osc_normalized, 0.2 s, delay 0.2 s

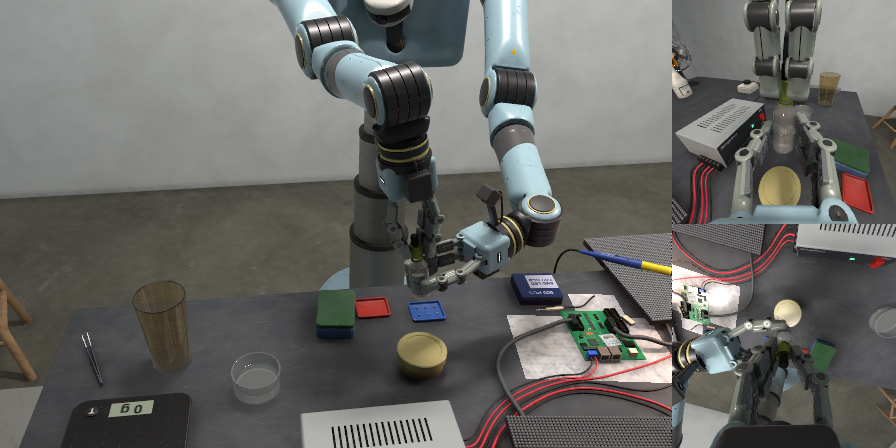R 668 -82 221, 2 16 -99, 17 -97 -16, 16. L 670 -72 165, 37 -92 -15, -93 -36 -8, 26. Camera 1334 -270 696, -84 9 -54, 11 99 0

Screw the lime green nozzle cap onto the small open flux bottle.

[0.000, 0.000, 0.000, 0.016, 0.113, -0.605, 1.00, 0.000, 0.000, 0.000, 0.000, 0.000, 0.000, 1.00]
